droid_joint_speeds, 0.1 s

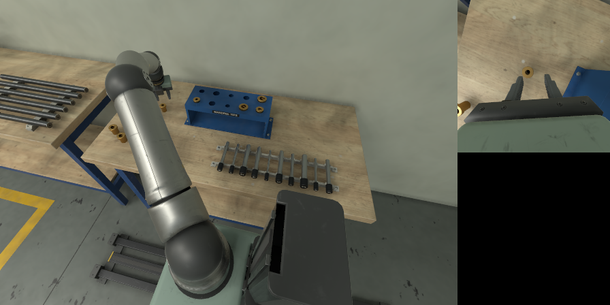R joints 47 60 -20 60 21 46 -5, 443 -628 96, 14 -27 -95, -89 -46 0, 44. Torso joints 485. Base. Camera -50 78 728, 14 -58 -80, -97 -24 0

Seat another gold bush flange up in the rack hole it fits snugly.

[-0.02, 0.23, 0.01, -0.21, 0.01, -0.03, 0.10, 0.60, 0.000, 0.000, 0.000, 0.00]
